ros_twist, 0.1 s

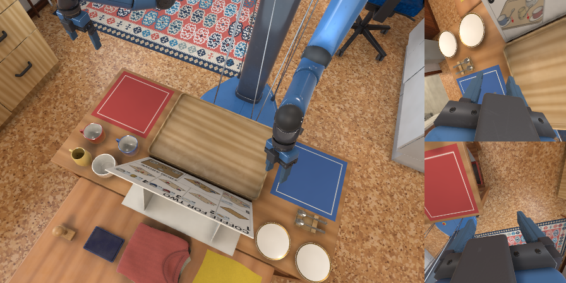R 420 -601 178, 0 0 -100, 0 -100 0, 94. L 590 230 127, 35 23 -91, -49 -78 -39, 53. Base. Camera 937 87 926, -41 -11 -91, -40 91 7

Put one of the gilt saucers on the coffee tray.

right_twist: {linear: {x: 0.000, y: 0.000, z: 0.000}, angular: {x: 0.00, y: 0.00, z: 0.00}}
right_gripper: {position: 0.094}
left_twist: {linear: {x: 0.046, y: 0.044, z: -0.030}, angular: {x: 0.28, y: -0.25, z: -0.50}}
left_gripper: {position: 0.047}
cmd_vel: {linear: {x: 0.000, y: 0.000}, angular: {z: 0.00}}
